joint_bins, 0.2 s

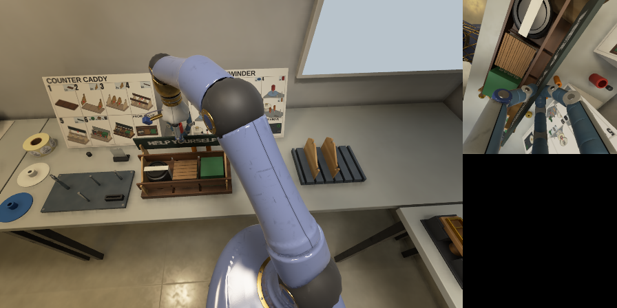R joints -32 40 -1 71 2 71 30, 524 296 184, -4 0 -100, 100 2 -4, 2, tips 0 -12 146, 6 4 146, -5 4 146. Torso joints 486. Base. Camera 14 147 743, 60 -3 -80, -5 -100 0

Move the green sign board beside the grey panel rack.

128 127 128 127 128 130 128 12 128 128 128 128 128 128 128 128 128 128 128 128 128
